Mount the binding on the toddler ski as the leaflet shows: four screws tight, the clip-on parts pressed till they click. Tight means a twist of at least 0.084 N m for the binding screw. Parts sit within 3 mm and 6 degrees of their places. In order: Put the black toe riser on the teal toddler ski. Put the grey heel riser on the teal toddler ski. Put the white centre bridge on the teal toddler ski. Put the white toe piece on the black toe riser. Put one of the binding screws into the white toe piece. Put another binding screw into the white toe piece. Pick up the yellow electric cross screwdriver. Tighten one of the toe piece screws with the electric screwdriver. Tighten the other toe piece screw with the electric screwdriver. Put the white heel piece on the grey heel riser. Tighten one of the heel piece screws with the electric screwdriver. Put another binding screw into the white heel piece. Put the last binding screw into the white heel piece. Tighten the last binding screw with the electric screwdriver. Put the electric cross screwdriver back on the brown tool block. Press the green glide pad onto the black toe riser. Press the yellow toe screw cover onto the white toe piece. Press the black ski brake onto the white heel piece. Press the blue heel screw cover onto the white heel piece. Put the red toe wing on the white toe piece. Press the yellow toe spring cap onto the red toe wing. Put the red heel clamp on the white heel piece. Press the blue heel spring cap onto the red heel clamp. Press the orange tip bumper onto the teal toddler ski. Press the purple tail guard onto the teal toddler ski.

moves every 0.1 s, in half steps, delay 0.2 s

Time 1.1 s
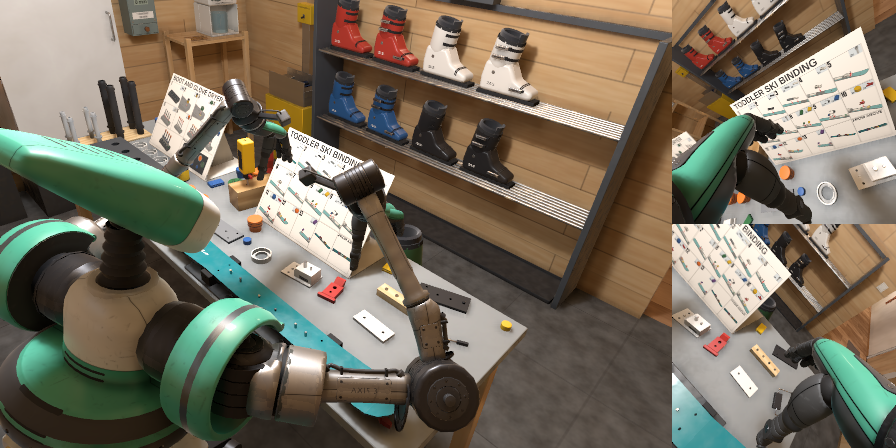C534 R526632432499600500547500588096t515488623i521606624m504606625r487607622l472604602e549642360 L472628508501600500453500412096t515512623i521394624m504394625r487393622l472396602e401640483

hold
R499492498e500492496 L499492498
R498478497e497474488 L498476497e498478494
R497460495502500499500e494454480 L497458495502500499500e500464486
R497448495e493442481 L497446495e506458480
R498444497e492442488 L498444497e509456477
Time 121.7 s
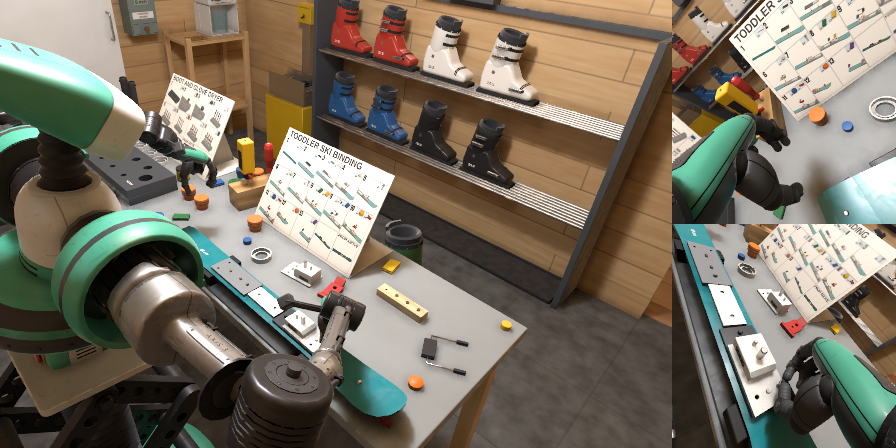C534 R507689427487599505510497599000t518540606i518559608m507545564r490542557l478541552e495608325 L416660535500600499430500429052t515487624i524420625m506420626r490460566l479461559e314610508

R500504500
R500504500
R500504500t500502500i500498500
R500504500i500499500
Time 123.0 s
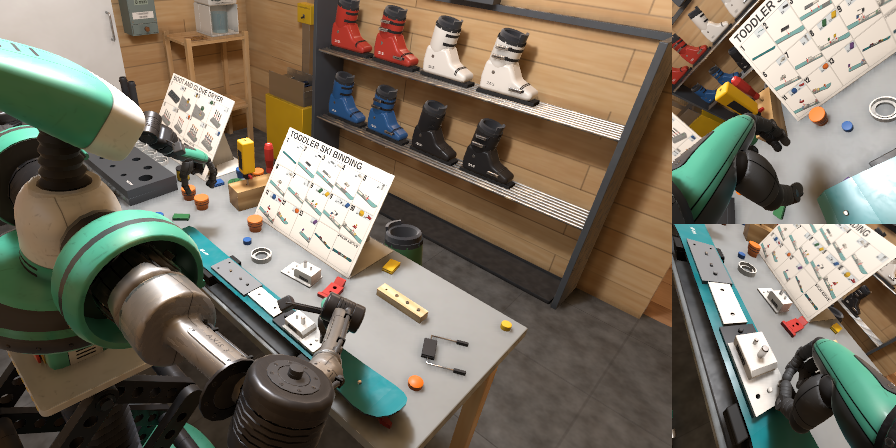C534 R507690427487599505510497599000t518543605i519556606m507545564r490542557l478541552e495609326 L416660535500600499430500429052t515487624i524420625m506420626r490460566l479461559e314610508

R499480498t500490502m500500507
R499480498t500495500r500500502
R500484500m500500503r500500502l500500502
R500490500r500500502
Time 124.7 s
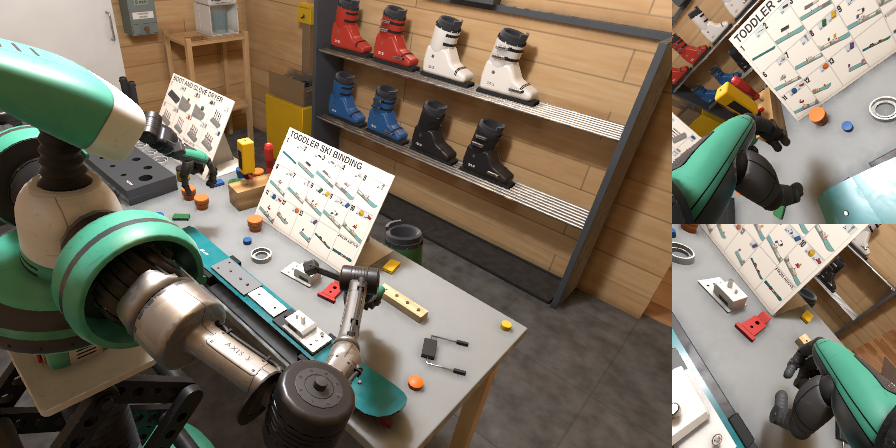C534 R524687444491600502536502593009t518530607i518563608m507544574r490540566l479539560e502626338 L416660535500600499430500429052t515487624i524420625m506420626r490460566l479461559e314610508

R580524577492536495500e516542608
R578522574492534495500e510532610
R567524564492530495500e505522601
R544528543493520497500
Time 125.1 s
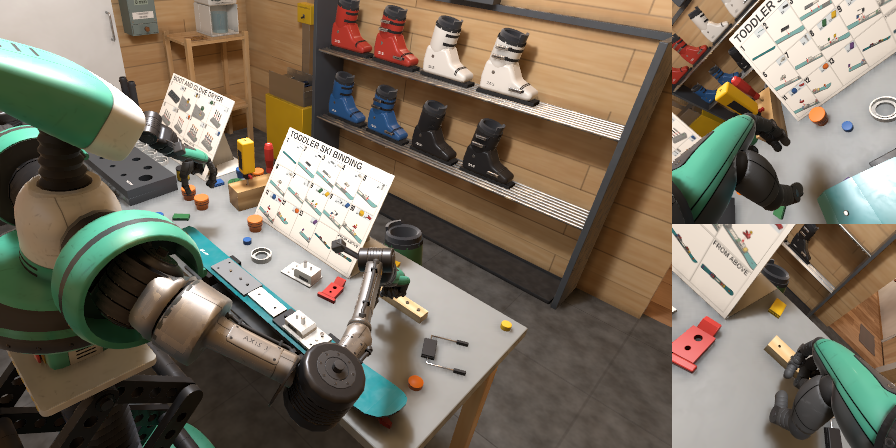C534 R541692460493600498558506581009t518530607i518563608m507544574r490540566l479539560e507638359 L416660535500600500430500429052t515487624i524420625m506420626r490460566l479461559e314610508

R523526521498510497500
R509516506
R503506501
hold
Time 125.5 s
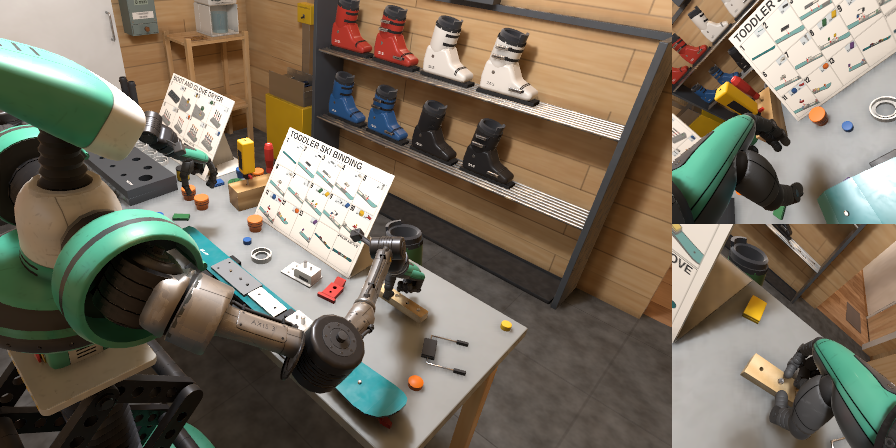C534 R551698470493600494570509571009t518530607i518564608m507544574r490540566l479539560e507642375 L416661535500600499430500429052t515487624i524420625m506420626r490460566l479461559e314610509

hold
R498498501498502501500
R497496502498504501500
R499498503
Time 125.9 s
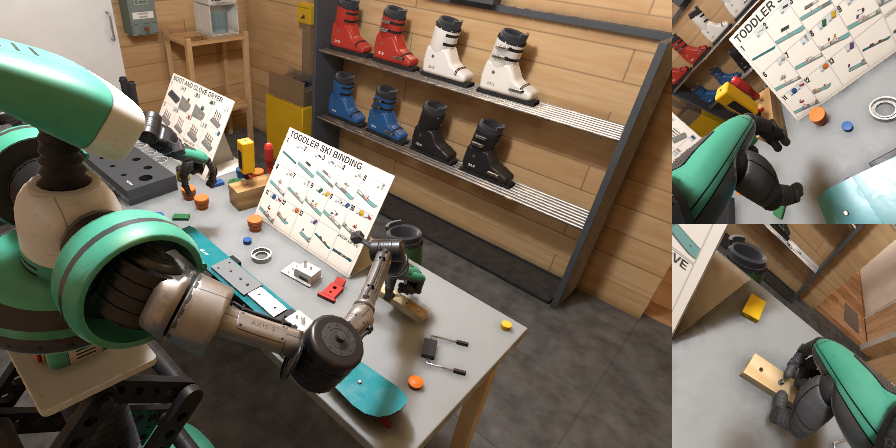C534 R551698470494600495570508571009t518530607i518564608m507544574r490540566l479539560e507642375 L416660535500600499430500429052t515487624i524420625m506420626r490460566l479461559e314610508

R500502500
R500506500
R500506500
hold
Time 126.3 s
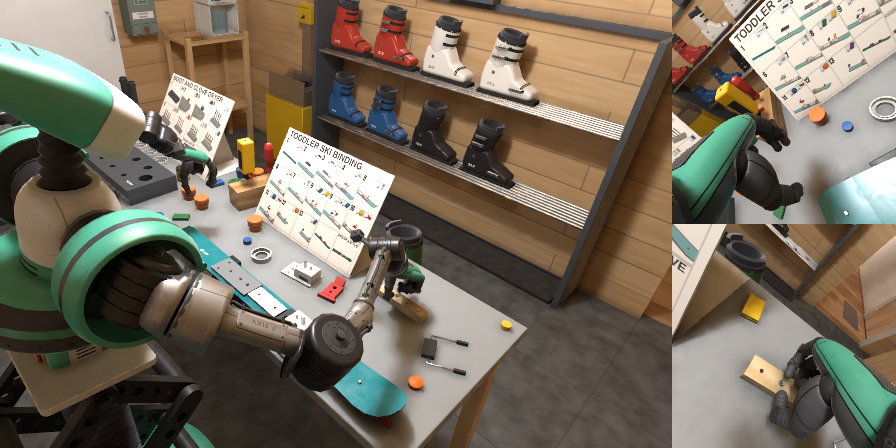C534 R551698470494600494571509570009t518530607i518564608m507544574r490540566l479539560e507642376 L416660535500600499430500429052t515487624i524420625m506420626r490460566l479461559e314610508

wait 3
R500500500
R500502500
hold
Rt500505500i501495500
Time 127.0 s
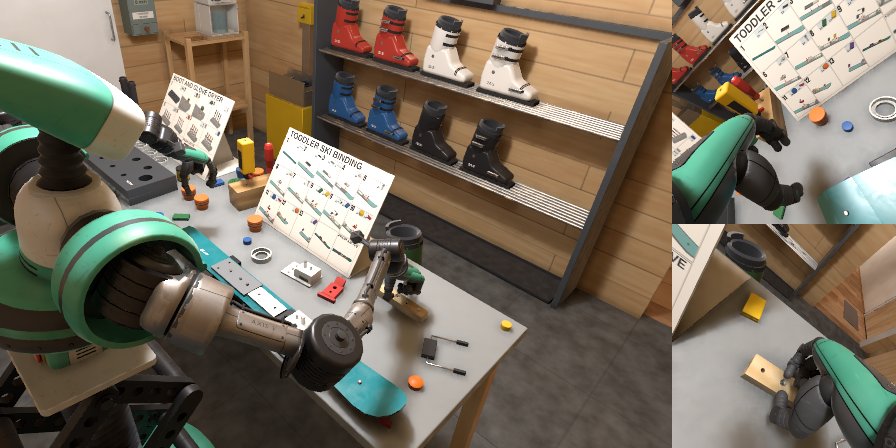C534 R551699470494600494571509570009t518530607i518564608m507544574r490540566l479539560e507642376 L416660535500600499430500429052t515487624i524420625m506420626r490460566l479461559e314610508

hold
Ri500495500
Ri500499500
Rt500501499i500500499
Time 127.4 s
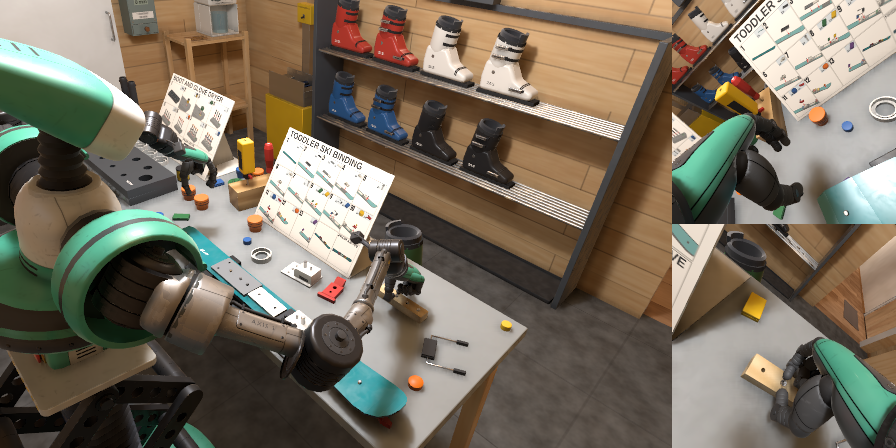C534 R551700470494600494571509570004t518534607i518560608m507544574r490540566l479539560e507643376 L416660535500600499430500429052t515487624i524420625m506420626r490460566l479461559e314610508

Rt500502499
R499500498t500502500
Rt500503500
hold
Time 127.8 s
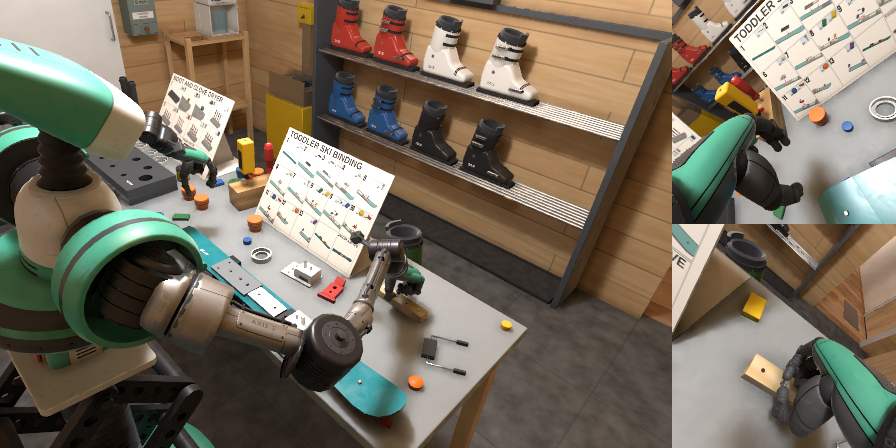C534 R551700470494600494571509570001t518536606i518560608m507544574r490540566l479539560e507643376 L416660535500600499430500429052t515487624i524420625m506420626r490460566l479461559e314610508

Rt500502500
hold
Rt500502500
Rt500503500
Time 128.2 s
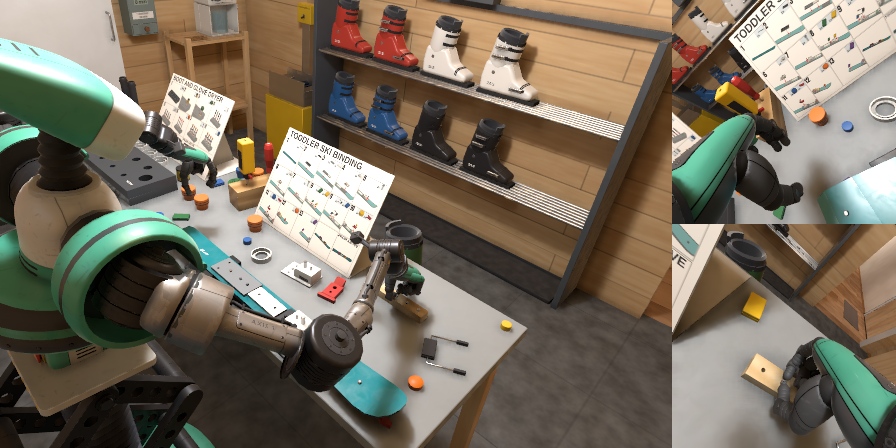C534 R551700470494600494571509570000t518539606i518561608m507544574r490540566l479539560e507643376 L416660535500600499430500429052t515487624i524420625m506420626r490460566l479461559e314610508

Rt500503500
Rt500498500
Rt500500498i500497499m500500499r500500499l500500499
Rt500502498i500496499m500500497r500500497l500500497
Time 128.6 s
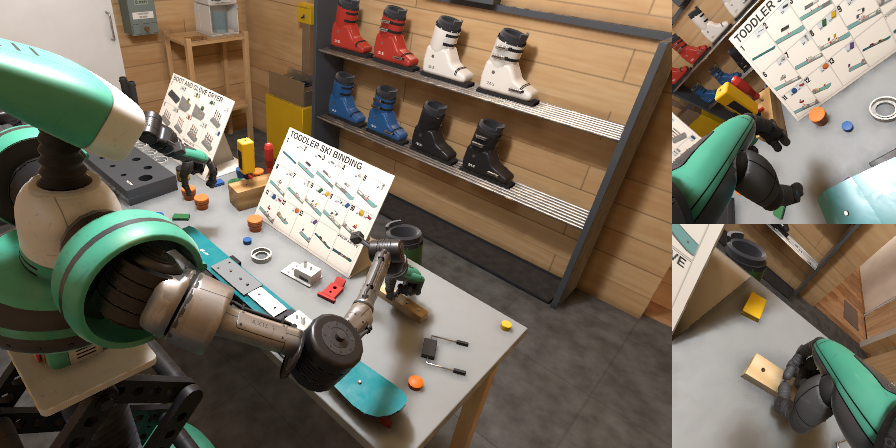C534 R551700470494600494571509570000t518541607i518561608m507544574r490540566l479539560e507643376 L416660535500600499430500429052t515487624i524420625m506420626r490460566l479461559e314610508

Ri501496498l501500497
R497500499m500500497r500500497
Rm500500497r500500497l501501497
R497500499m500500497r500500497
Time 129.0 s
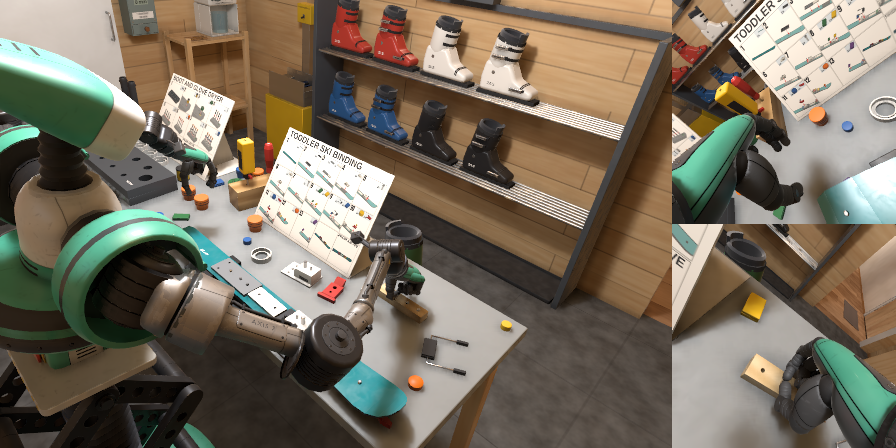C534 R551700470494600494571509570000t518542605i518560608m507544571r490540563l479539557e507643376 L416660535500600499430500429052t515487624i524420625m506420626r490460566l479461559e314610508

R497502499m500500497r500500497l500500498
Rm500500497r500501497l500500498
Rm500500497l500501498
Rm500501498
Rr500501499l500501499
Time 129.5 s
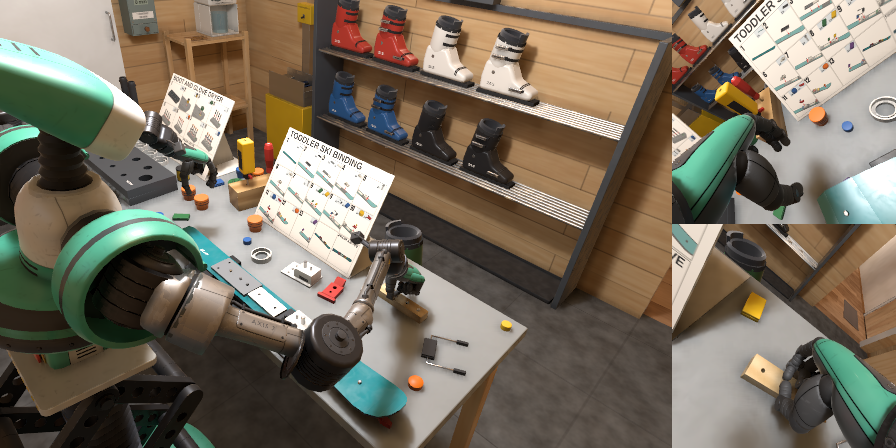C534 R551700470494600494571509570000t518543605i519559607m507544567r490540559l479540554e507643376 L416660535500600499430500429052t515487624i524420625m506420626r490460566l479461559e314610508

Rr500501499
R496502498r500502499
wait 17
R497504499
hold
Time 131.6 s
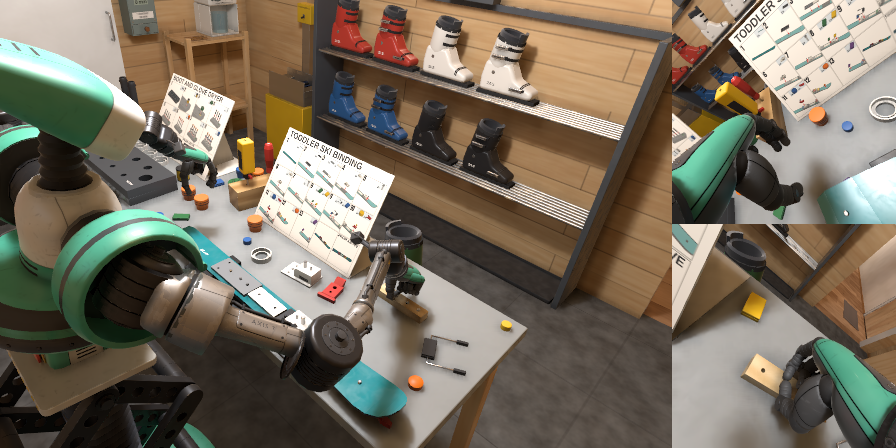C534 R551700470494600494571508570000t518543605i519560607m507545565r490543557l478541552e507643376 L416660535500600499430500429052t515487624i524420625m506420626r490460566l479461559e314610508

R496502498
hold
hold
hold
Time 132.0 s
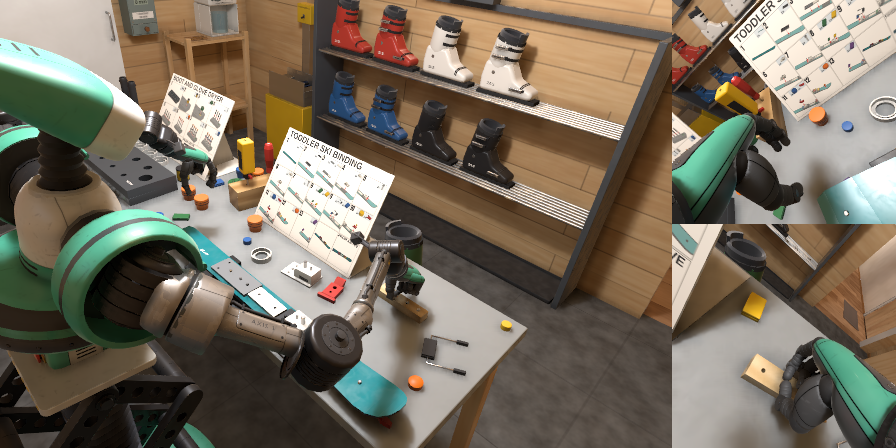C534 R551700470494600494571508570000t518543604i519560607m507545565r490543557l478541552e507643376 L416660535500600499430500429052t515487624i524420625m506420626r490460566l479461559e314610508

hold
hold
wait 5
R500498500
hold
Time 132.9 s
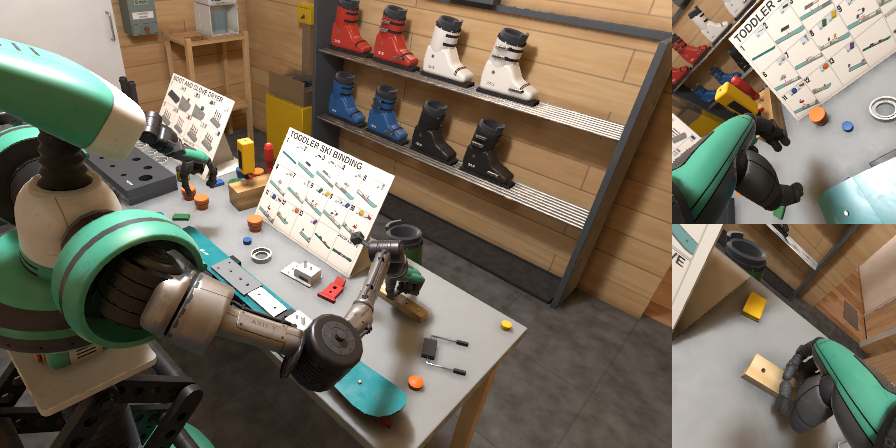C534 R551700470494600494571508570000t518543604i519560607m507545565r490543557l478541552e507643376 L416660535500600499430500429052t515487624i524420625m506420626r490460566l479461559e314610508

R500496500i500497499
R498494501
R500500500
Rt500501500i500498500
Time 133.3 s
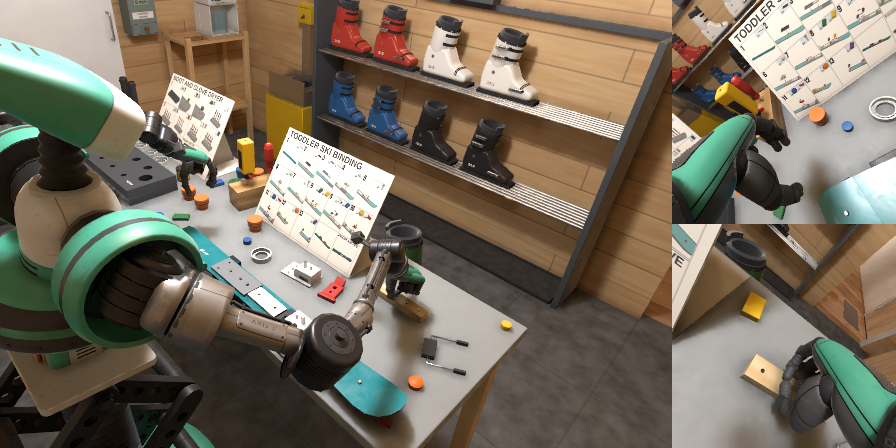C534 R552700470494600494571509570000t518543604i519559607m507545565r490543557l478541552e507643377 L416660535500600499430500429052t515487624i524420625m506420626r490460566l479461559e314610508

Ri500498500
hold
hold
Rt500501500i500498500
Ri500499500
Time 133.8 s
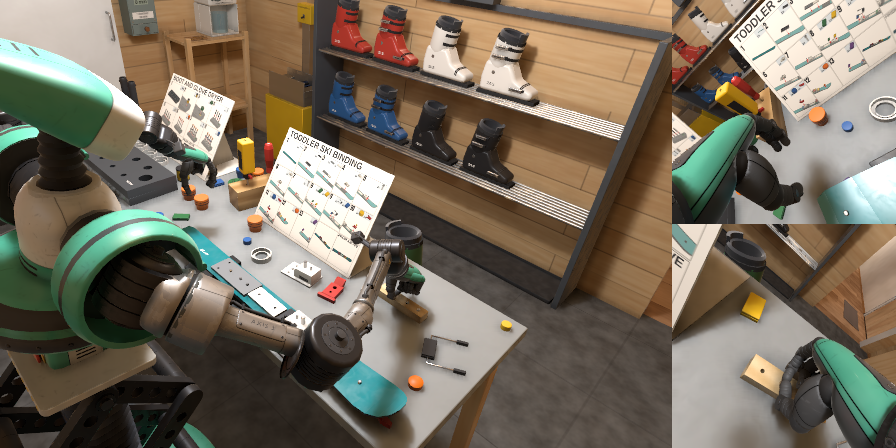C534 R552700470494600494571509570000t518543605i519556607m507545565r490543557l478541552e507643377 L416660535500600499430500429052t515487624i524420625m506420626r490460566l479461559e314610508

R499500498t500497500i500501500m500500502r500499502l501500502
Rt500491502i499506501m500497505r500498506l500499503
Rt500488502i499507501m500499505r500499504l501498506
Rt500490502i499507501r500497504
Ri499505501m499501505r500499503l500499504
Rt500498500i500502501
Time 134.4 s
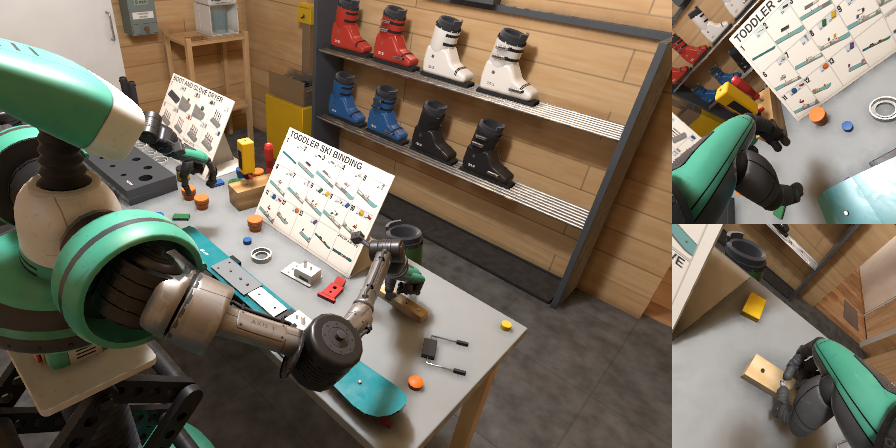C534 R552700470494600494571509570003t518534607i518561607m507543569r490541562l479539557e507643377 L416660535500600499430500429052t515487624i524420625m506420626r490460566l479461559e314610508

Rm500500502r500500502
R500496500t500500499i500499500m500500501r500500502
R500490500m500500501
R500486500
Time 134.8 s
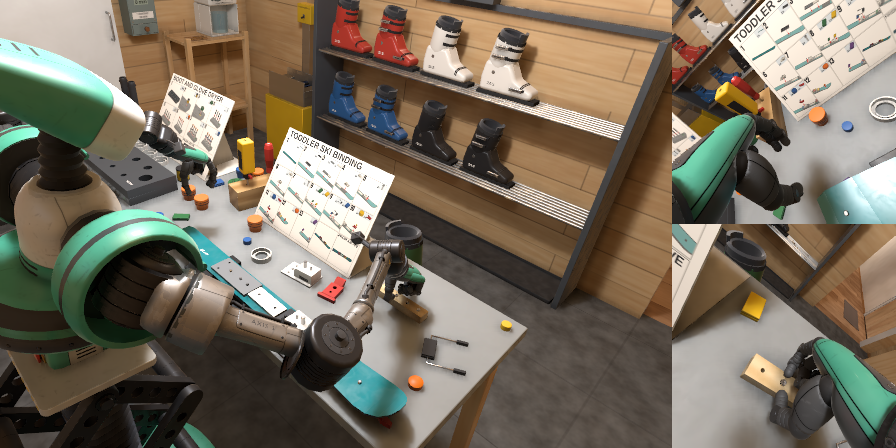C534 R552700470494600494571509570009t518530607i518565608m506543573r490540565l478539560e507643377 L416660535500600499430500429052t515487624i524420625m506420626r490460566l479461559e314610508

hold
hold
hold
R499486498
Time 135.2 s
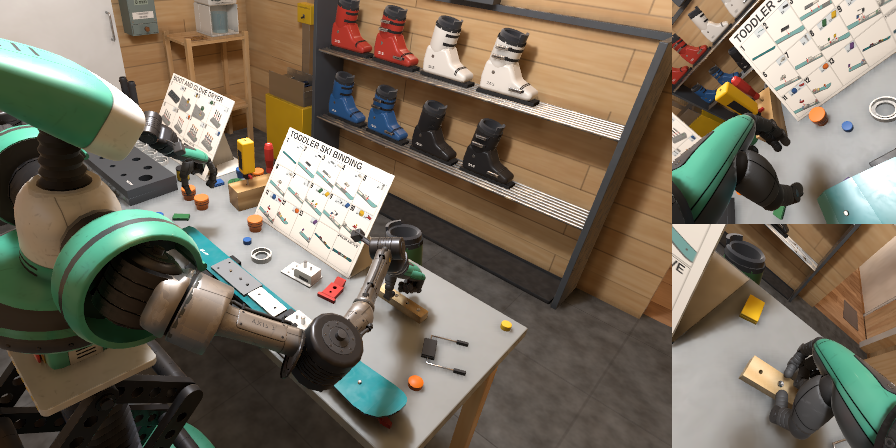C534 R552698470494600494571509570008t518530606i518564608m506543574r490540566l479539560e507642376 L416660535500600499430500429052t515487624i524420625m506420626r490460566l479461559e314610508

R497476499500498500500
R497490499
R497510499
R500514500
hold
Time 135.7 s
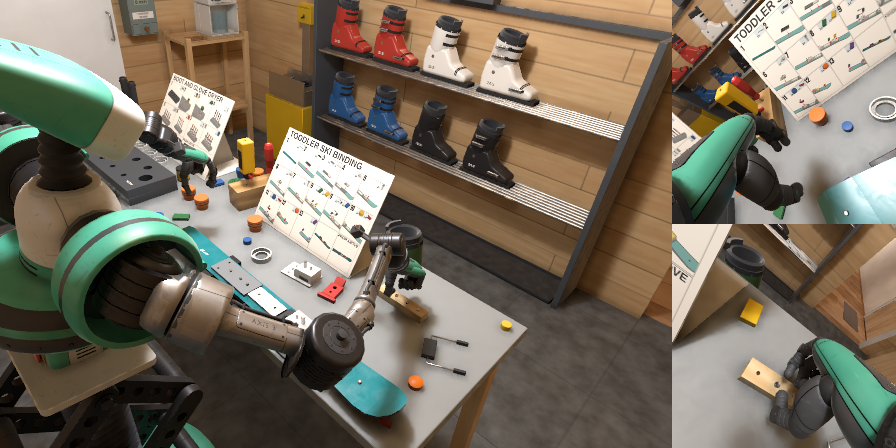C534 R551695470494600494571508570008t518530606i518564608m506543574r490540566l479539560e507641376 L416660535500600499430500429052t515487624i524420625m506420626r490460566l479461559e314610508

R500502500
hold
hold
R500500500502500499500
R500502500
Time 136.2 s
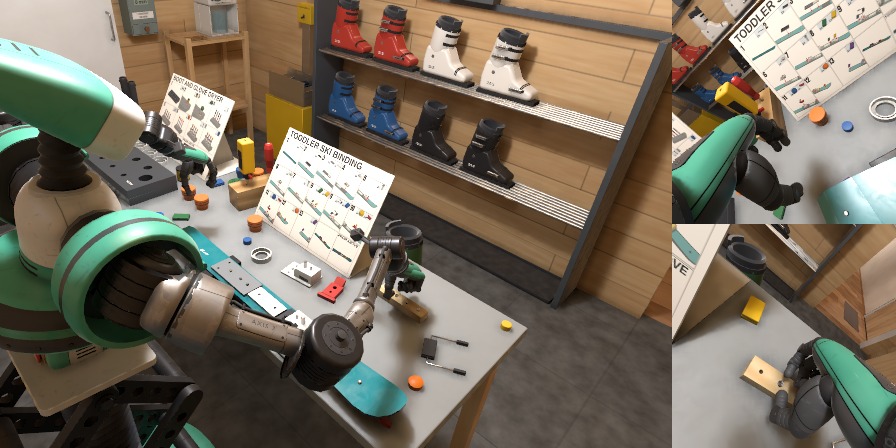C534 R551697470494600494571509570008t518530606i518564608m506543574r490540566l479539560e507642376 L416660535500600499430500429052t515487624i524420625m506420626r490460566l479461559e314610508

R499506498
R499508498
R500508500
R500506500
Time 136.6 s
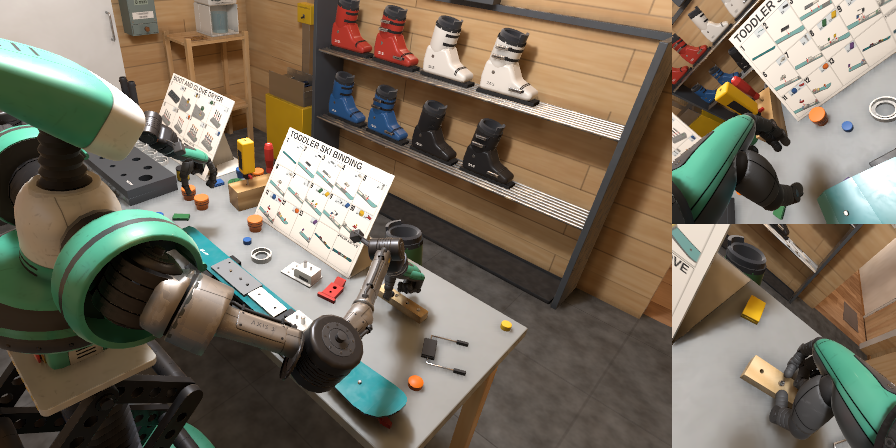C534 R551698470494600495571508570008t518530606i518564608m506543574r490540566l479539560e507642376 L416660535500600499430500429052t515487624i524420625m506420626r490460566l479461559e314610508

R500506500
R500506500
R500506500
R499504498
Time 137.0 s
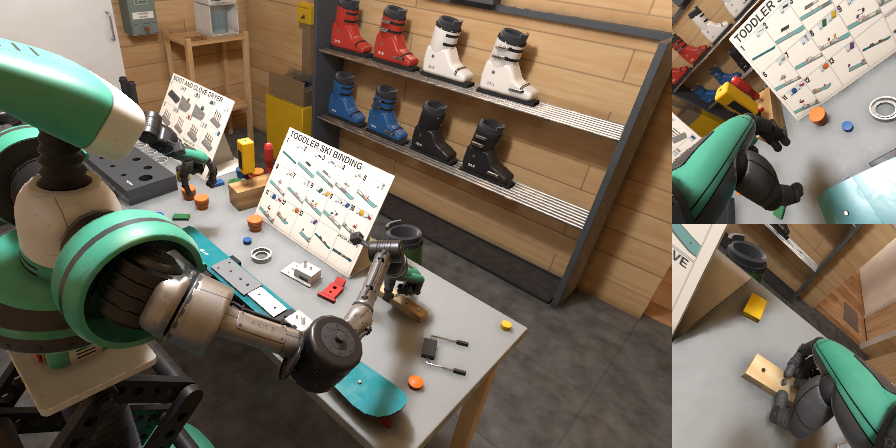C534 R551700470494600495571508570008t518530606i518564608m506543574r490540566l479539560e507643376 L416660535500600499430500429052t515487624i524420625m506420626r490460566l479461559e314610508

R499506498
R500500500
hold
Ri500499500
hold
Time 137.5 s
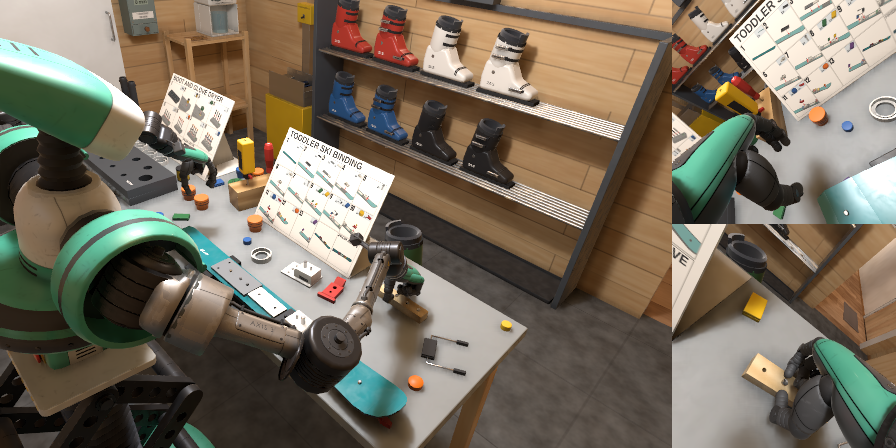C534 R551700470494600495571507570008t518530606i518564608m506543574r490540566l479539560e506643376 L416660535500600499430500429052t515487624i524420625m506420626r490460566l479461559e314610508

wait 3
R502500499
hold
hold
R501500497t500504500i500496500
Ri501495500
Rt500504500
R500500500i500501500
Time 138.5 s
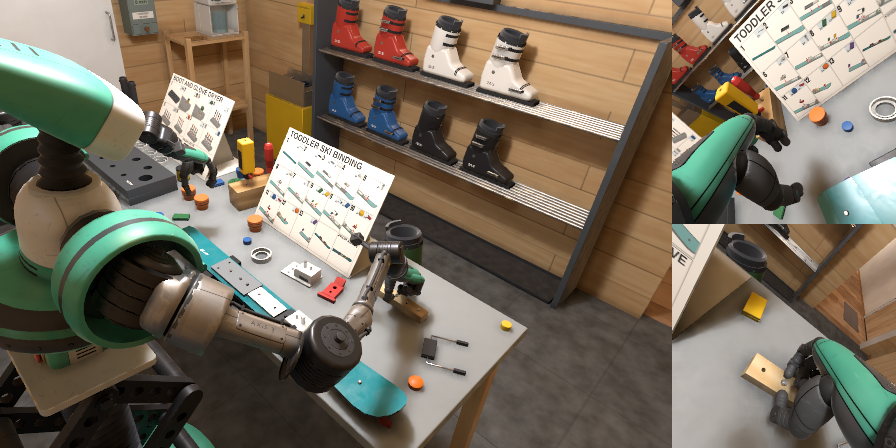C534 R551700470494600495571508570007t518531606i518563608m506543574r490540566l479539560e506643376 L416660535500600499430500429052t515487624i524420625m506420626r490460566l479461559e314610508

Rt500502500i500501500
Rt500502500
Rt500502500
Rt500502500
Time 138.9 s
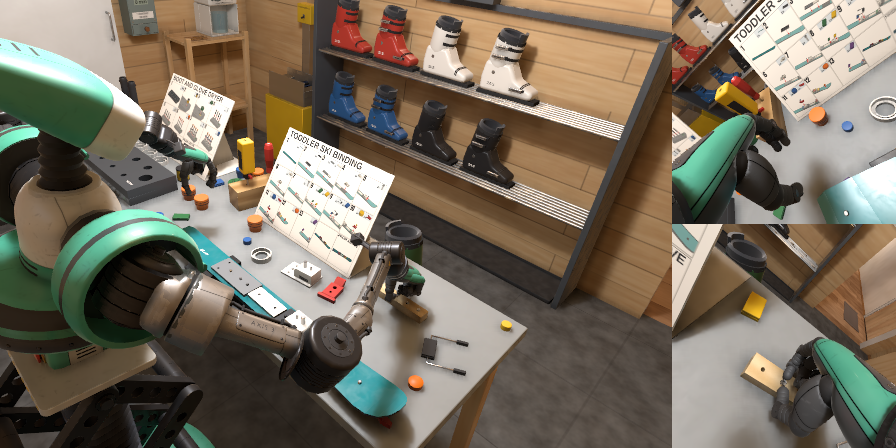C534 R552700470494600495571508570002t518536606i518561608m506543574r490540566l479539560e506643376 L416660535500600499430500429052t515487624i524420625m506420626r490460566l479461559e314610508

Rt500502500
Rt500502500
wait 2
Rt500503500
hold
Rt500503500
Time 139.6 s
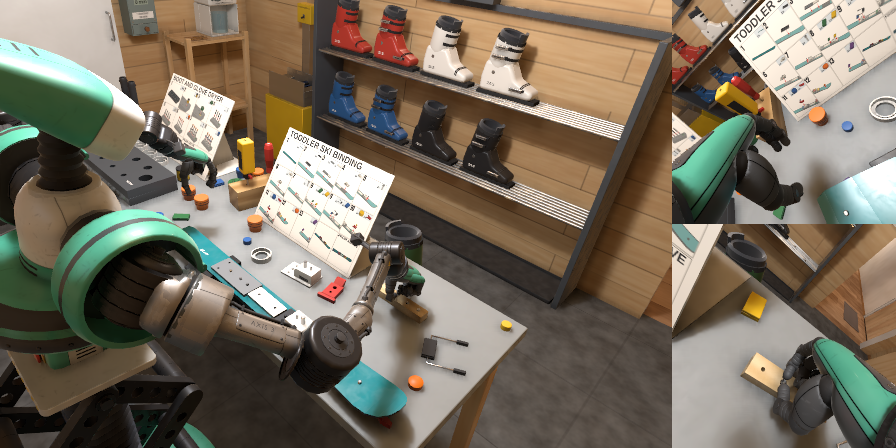C534 R552700470494600495571508570000t518539606i518561608m506543574r490540566l479539560e506643376 L416660535500600499430500429052t515487624i524420625m506420626r490460566l479461559e314610508

Rt500499499i500499499
Rt500501498i500496498m500500498r500501498l500500498
R500502500m500500497r500500497l501500497
Rm500500497
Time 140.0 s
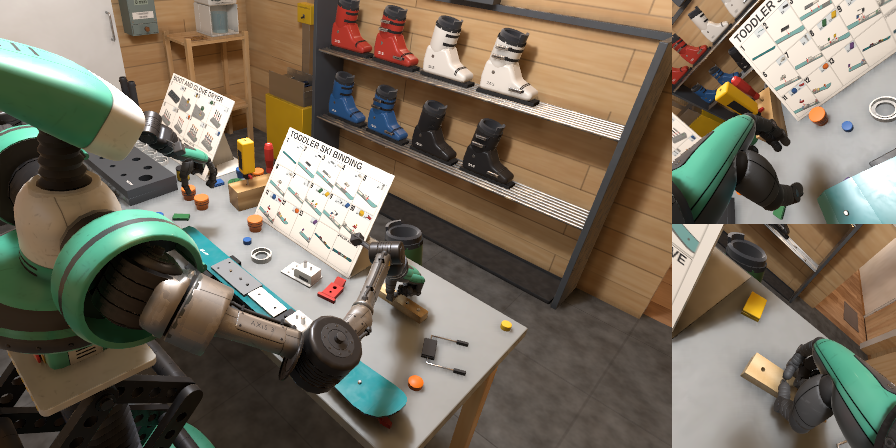C534 R552700470494600495571508570000t518541606i518561607m506543574r490540566l479539560e506643376 L416660535500600499430500429052t515487624i524420625m506420626r490460566l479461559e314610508

R499502498m500500497r500500497l501501497
Rm500500497r500500497
Rm500500497l500500498
R500504500m500500497r500500497l500500498
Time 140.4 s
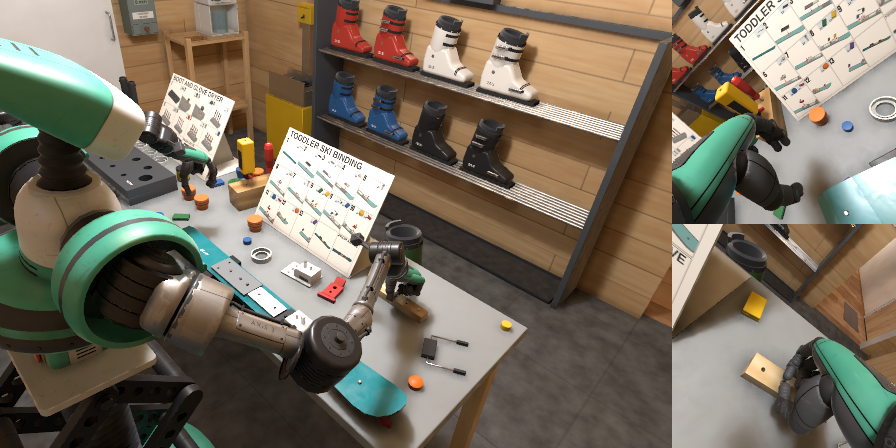C534 R552700470494600495571508570000t518541605i518560607m506543570r491540562l479540556e506643376 L416660535500600499430500429052t515487624i524420625m506420626r490460566l479461559e314610508

hold
R499502498m500500497l500501498
R499502498500498500500m500501498r499501499
hold
Rm500501499l500501499
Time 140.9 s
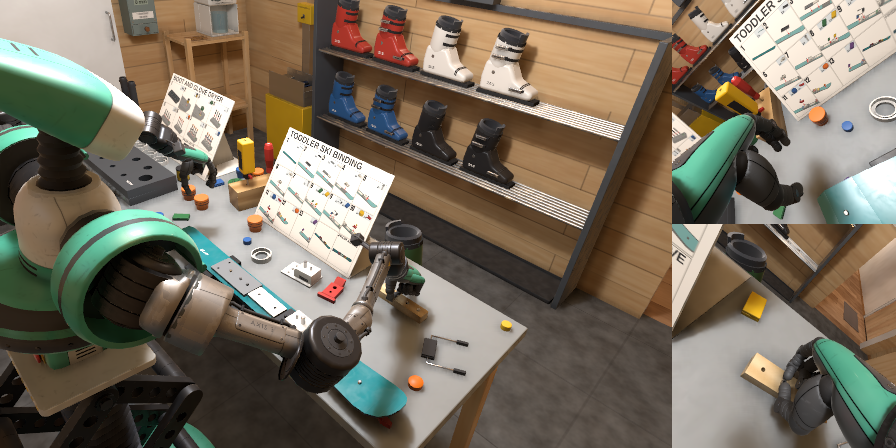C534 R552700470494600495571508570000t517540605i518560607m506543566r491540559l479540553e506643376 L416660535500600499430500429052t515487624i524420625m506420626r490460566l479461559e314610508

Rr500501499
hold
Rr500502499
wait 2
R501498502
hold
R501494502
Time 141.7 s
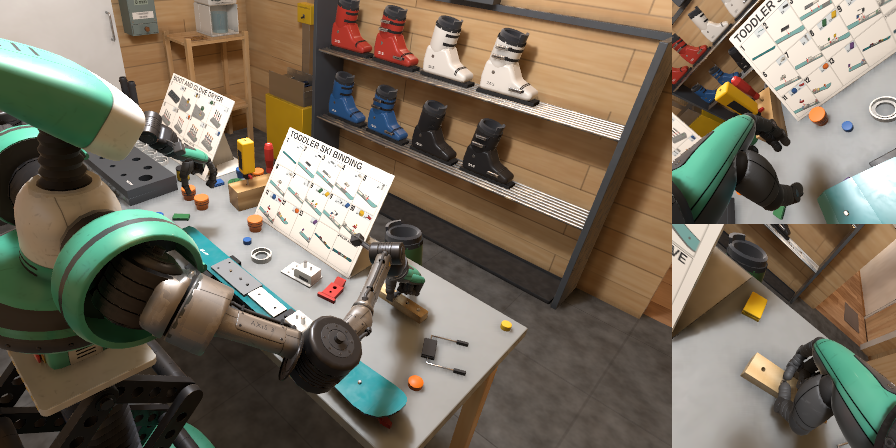C534 R552700470494600495570508571000t518541605i518560607m506545564r490543557l478541552e506643376 L416660535500600499430500429052t515487624i524420625m506420626r490460566l479461559e314610508

R501492502
R501490502
R500490500
R500488500
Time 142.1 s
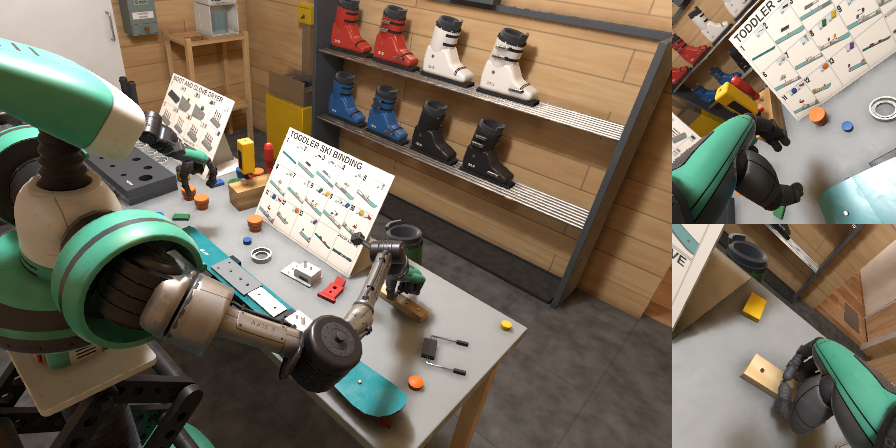C534 R552700470494600495570508571000t517540606i518560607m506545564r490543557l478541552e507643376 L416660535500600499430500429052t515487624i524420625m506420626r490460566l479461559e314610508

R500488500
R500492500
hold
hold
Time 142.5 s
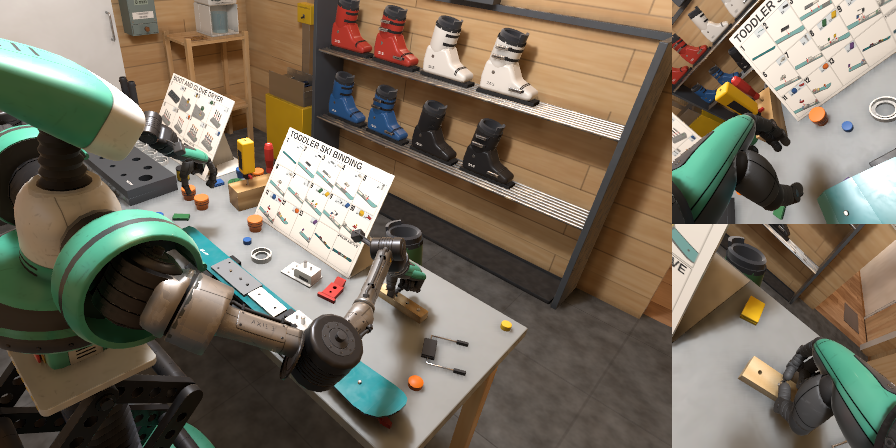C534 R552698470494600495570508571000t517540606i518560607m506545564r490543557l478541552e507642376 L416660535500600499430500429052t515487624i524420625m506420626r490460566l479461559e314610508

R502490499
R502480499
R500472500
R500470500
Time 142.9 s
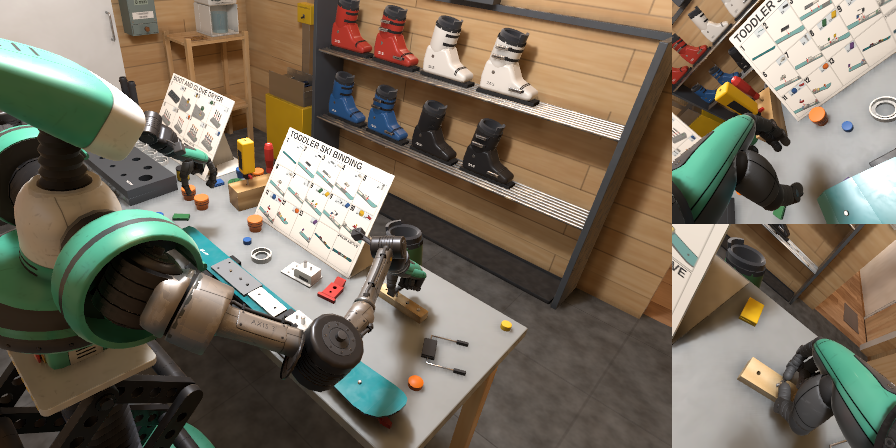C534 R552696470494600495570508571000t517540606i518560607m506545564r490543557l478541552e507642376 L416660535500600499430500429052t515487624i524420625m506420626r490460566l479461559e314610508

R500462500
R499456498
R494452494
R487454487500496500500
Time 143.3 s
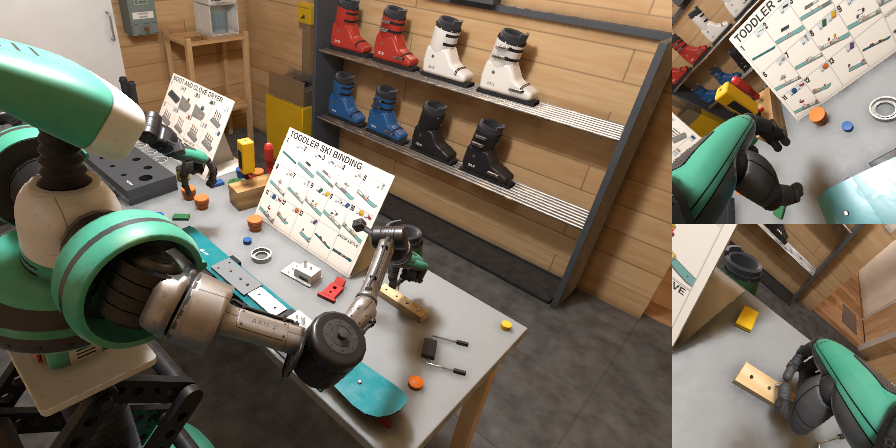C534 R552689470494600495570507571000t517540606i518560607m506545564r490543557l478541552e508640375 L416660535500600499430500429052t515487624i524420625m506420626r490460566l479461559e314610508

R476466477500494500500
R467480471500490500500
R464492466498488501500
R465496463498488501500
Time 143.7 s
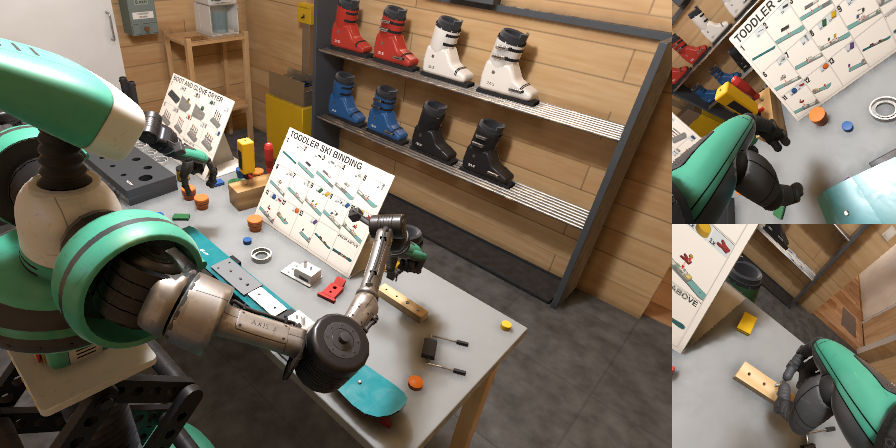C534 R549681467495600495568507573000t517540606i518560607m506545564r490543557l478541552e509638372 L416660535500600499430500429052t515487624i524420625m506420626r490460566l479461559e314610508

R462500463498490501500
R462500463500490500500
R460500464501488502500
R460500464499488503500e494478454
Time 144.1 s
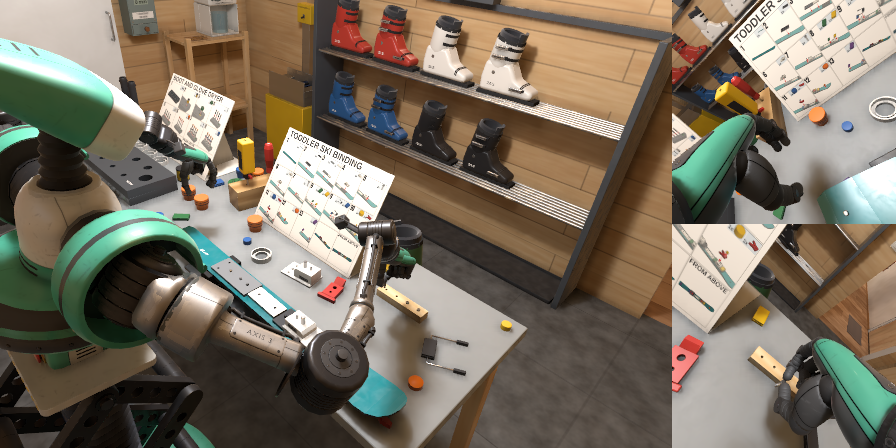C534 R541680460496600494562507578000t517540606i518560607m506545564r490543557l478541552e508636362 L416660535500600499430500429052t515487624i524420625m506420626r490460566l479461559e314610508

R463500464498488501500
R463498464500488500500
R462500463501490502500
R462500463499490503500
